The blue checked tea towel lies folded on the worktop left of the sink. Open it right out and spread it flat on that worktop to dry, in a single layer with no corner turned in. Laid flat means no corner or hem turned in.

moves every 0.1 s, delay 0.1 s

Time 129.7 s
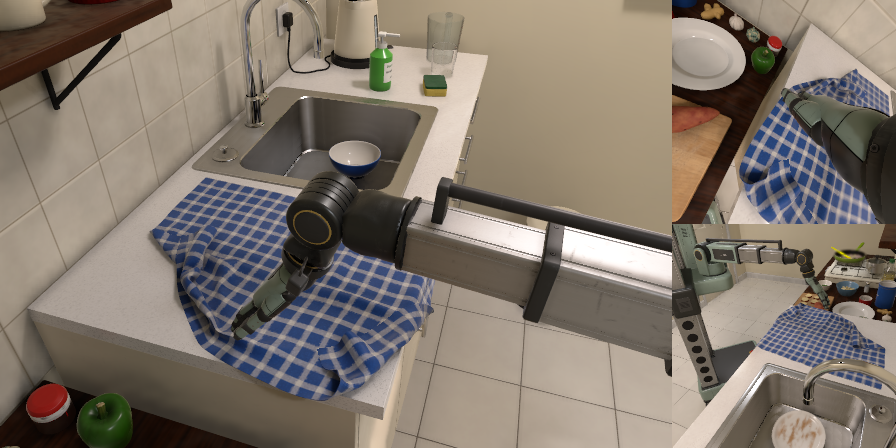C537 R488644377532593484416536541029t556604574i527643596m504651605r482645597e520588368

R542483506488504477500
R536490505490503480500
R529498504492502484500
R519509503494501489500
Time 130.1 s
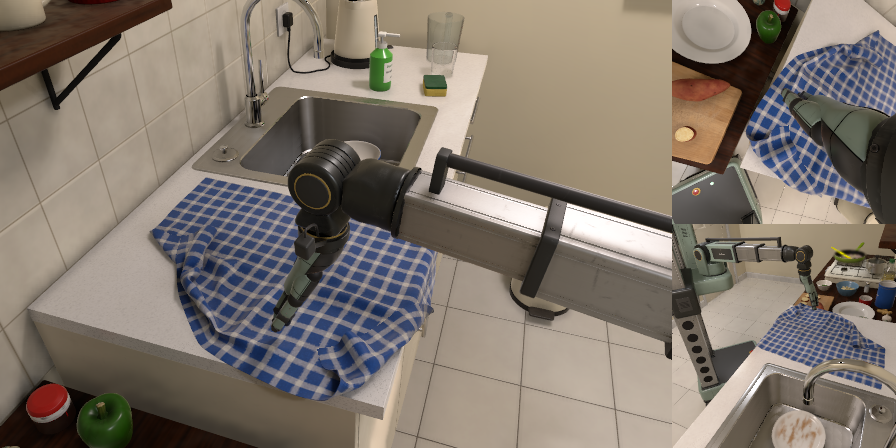C537 R502639379551581472429558538029t556604574i527643596m504651605r482645597e520584375

R510517501
R504518501
R501515500
R500510500
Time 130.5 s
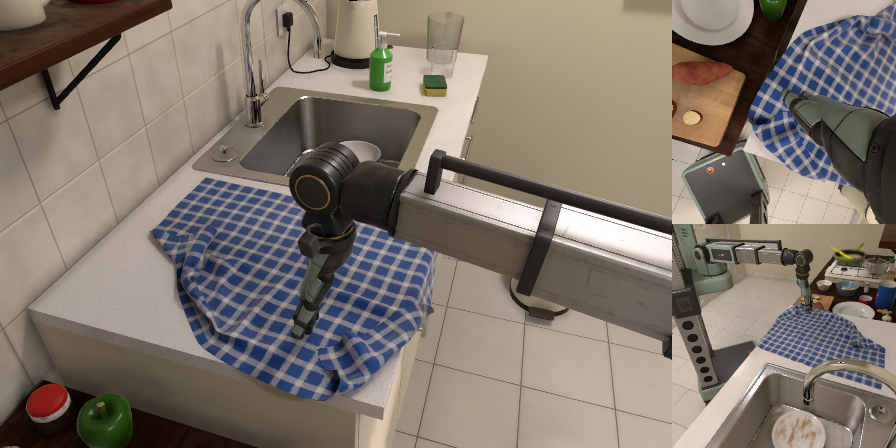C537 R507642380558574468435567536029t556604574i527643596m504651605r482645597e519587378

hold
hold
R500500499
hold
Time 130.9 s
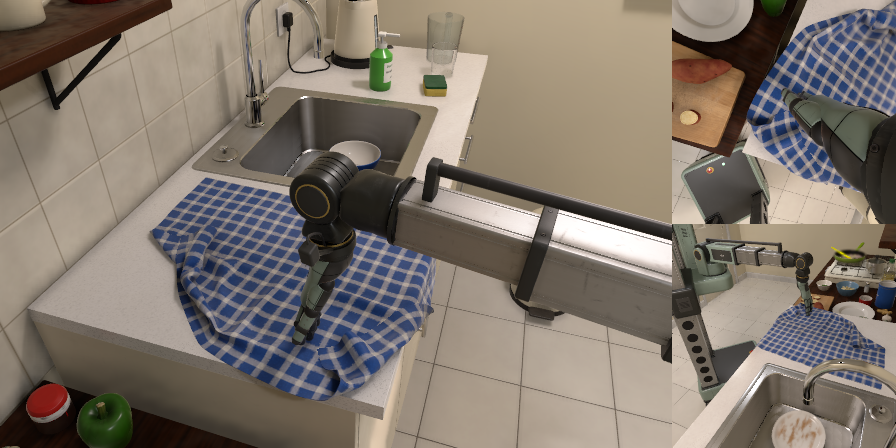C537 R507645380559574468435567536029t556604574i527643596m504651605r482645597e519590378

hold
R504499497
R509499493
R518499487
R527499481
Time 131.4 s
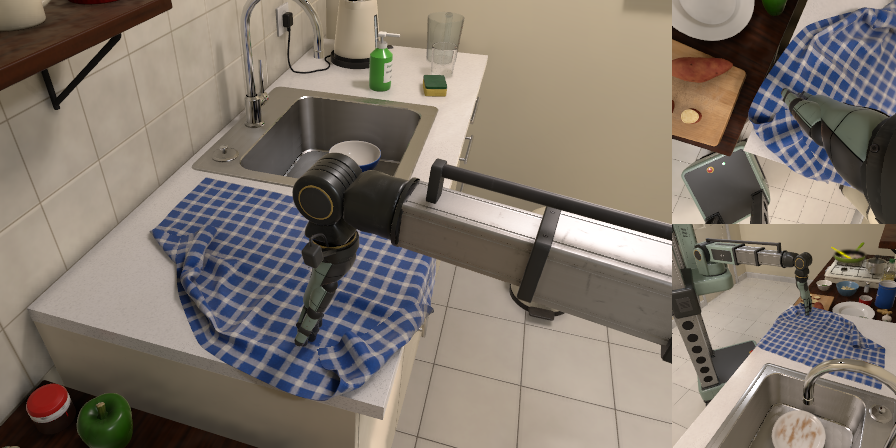C537 R508645379559574468435567536029t556604574i527643596m504651605r482645597e520589378

R534500477500499500500
R538500474
R539500473500498500500
R540499472
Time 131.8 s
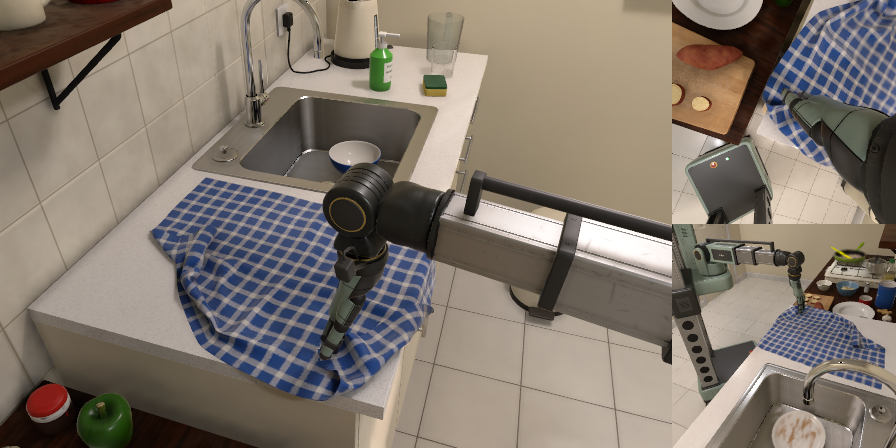C537 R519645372559574468435567535029t556604574i527643596m504651605r482645597e530590372

R540499472500498500500
R541499472
R540499473500498500500
R540499473
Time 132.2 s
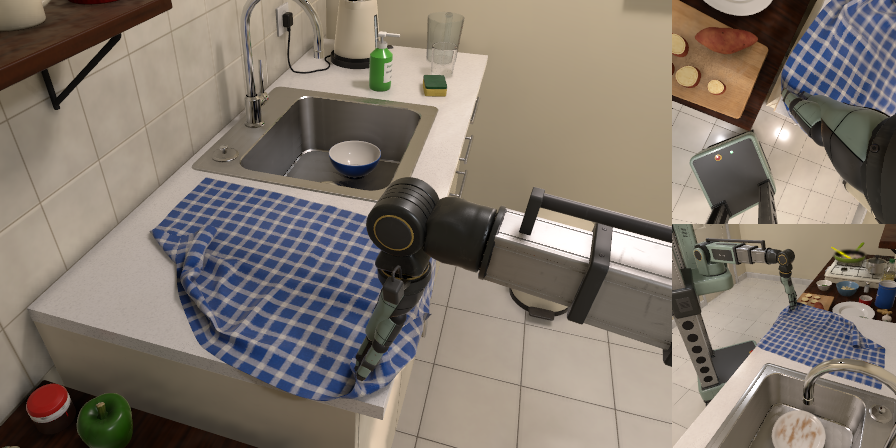C537 R531645364559575469434567534029t556604574i527643596m504651605r482645597e542590364

R538499474500498499500
R536499476
R529496481
R520490486500499500500
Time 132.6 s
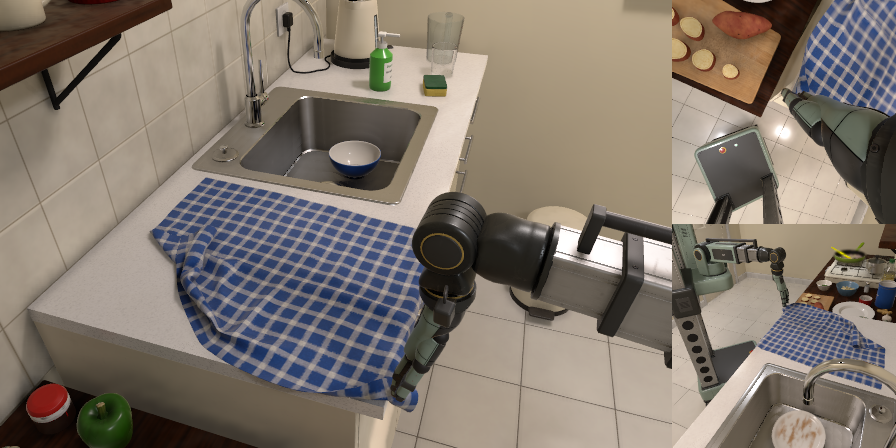C537 R543645356560574470433567533029t556604574i527643596m504651605r482645597e554590356

R511480492
R505472496
R501471498
R500475499
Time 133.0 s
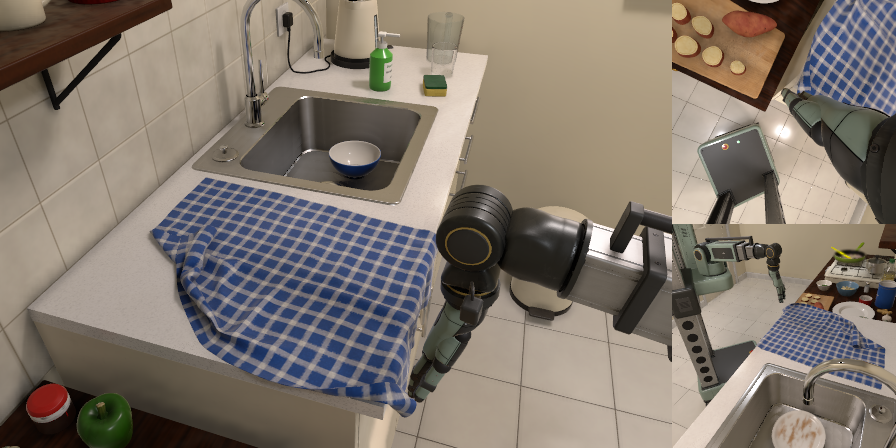C537 R547639354560575471433566533029t556604574i527643596m504651605r482645597e559586353

R500484499
hold
hold
hold
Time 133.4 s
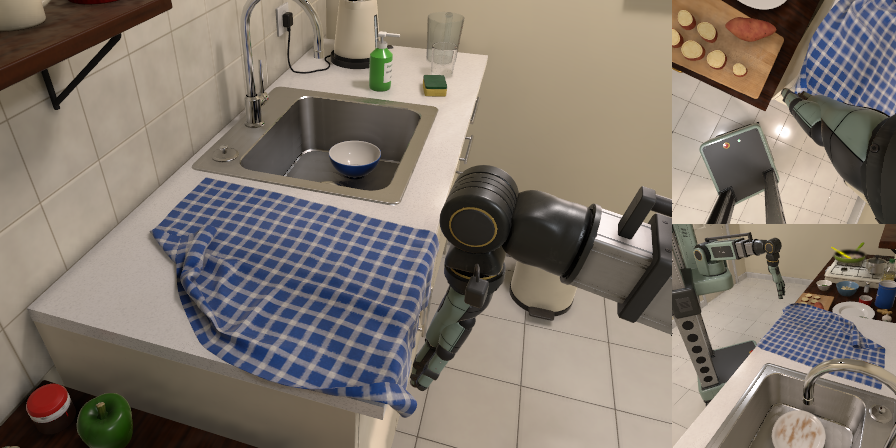C537 R547634354560575471433567533029t556604574i527643596m504651605r482645597e560581353

R499499500
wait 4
R495501505500501500500
R490502511500502500500
R481505522500503500500
R474508530500504500500
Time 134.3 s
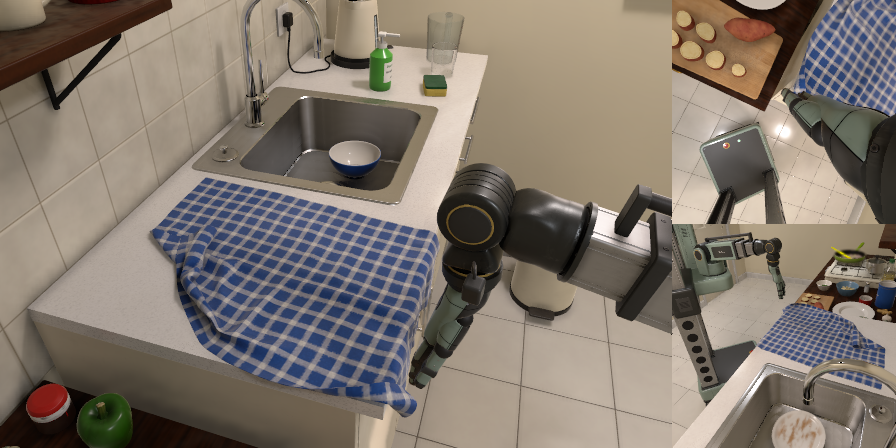C537 R546634355560574470433567533029t556604574i527643596m504651605r482645597e559581354

R473513531500504500500
R478517526500504500500
R486521516
R493522508
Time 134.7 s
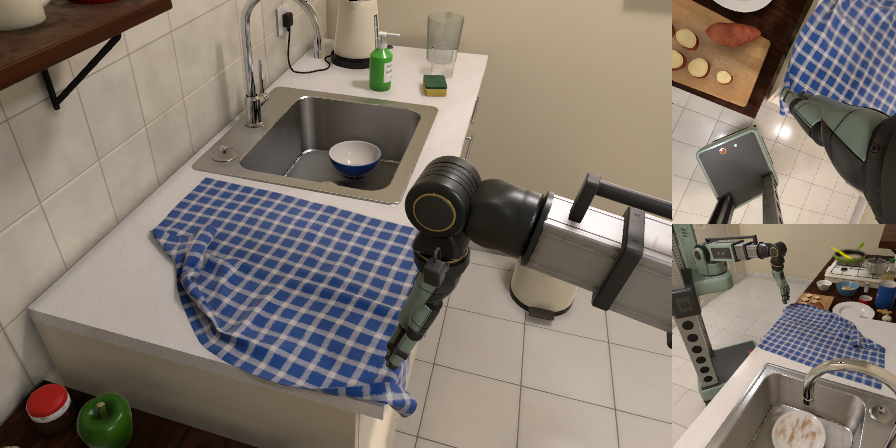C537 R539637363559574468435567536029t556604574i527643596m504651605r482645597e551584362

R497520503
R499515500
R499509500
hold
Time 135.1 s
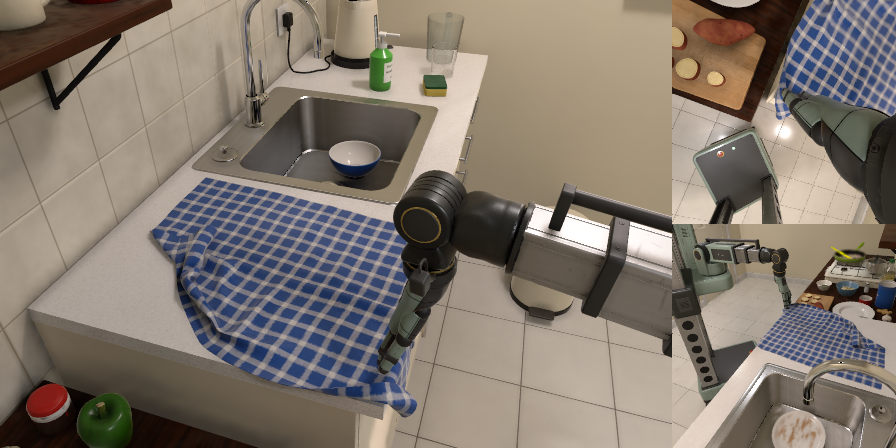C537 R537644366558574467435567536029t556604574i527643596m504651605r482645597e549589364

hold
hold
hold
R499500495
R498500491500499500500
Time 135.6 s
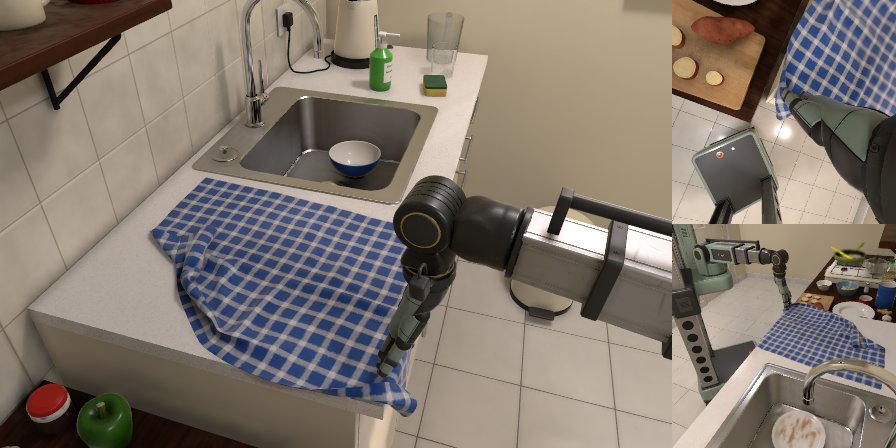C537 R537645366558574467435567536029t556604574i527643596m504651605r482645597e549590364

R496500482500497500500
R495499475500494500500
R494499469500492500500
R493499465500491500500
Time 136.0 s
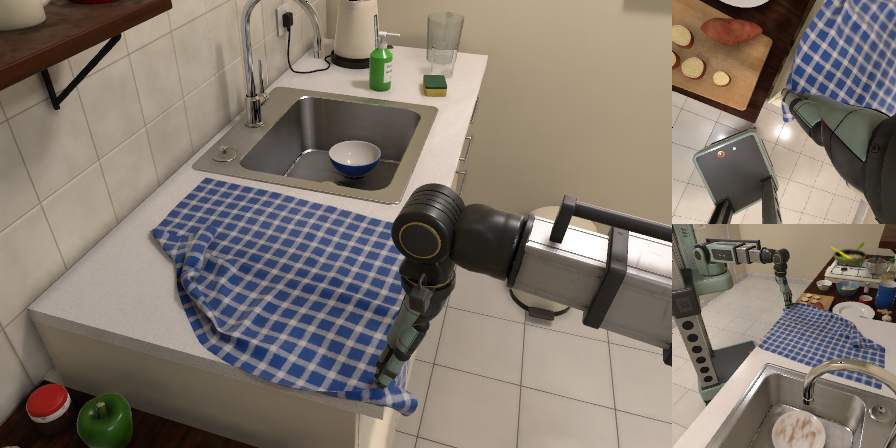C537 R536645361559574469434567534029t556604574i527643596m504651605r482645597e549590361

R493499463500491500500
R493500463500491500500
R493500466500492500500
R494499471500493500500
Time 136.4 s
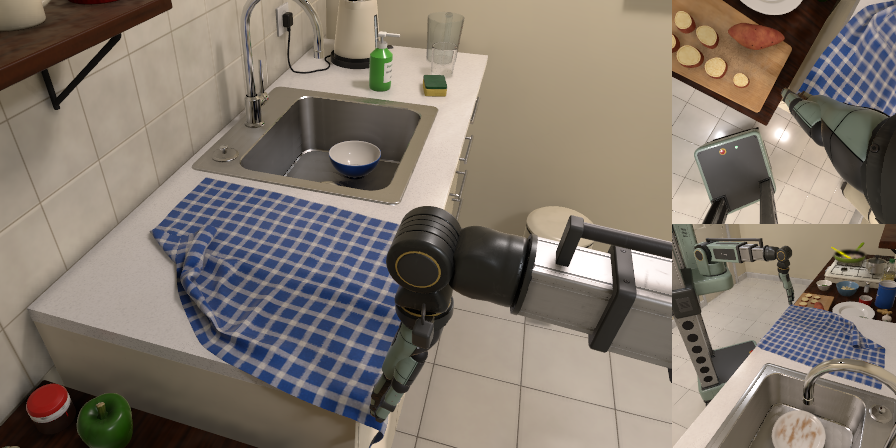C537 R534645350562574475431567528029t556604574i527643596m504651605r482645597e547590351

R495494479500495500500
R497487487
R498478493
R500471497
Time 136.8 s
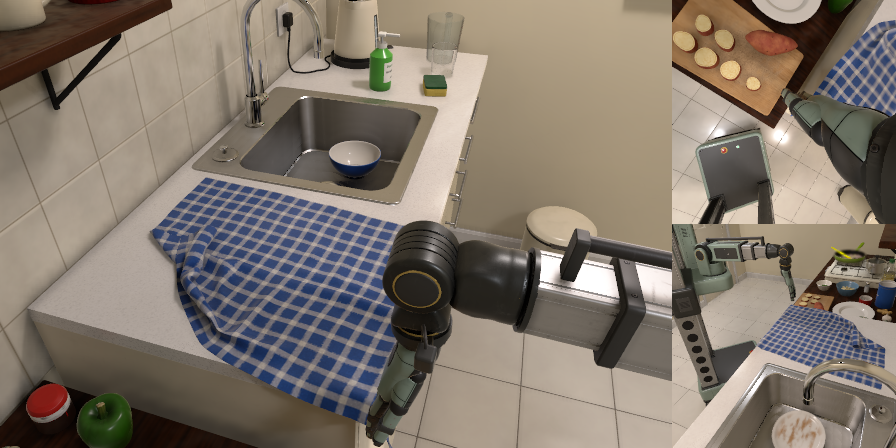C537 R533643344563575479429567524029t556604574i527643596m504651605r482645597e546589344

R500472499
R500477500
R499485500
hold
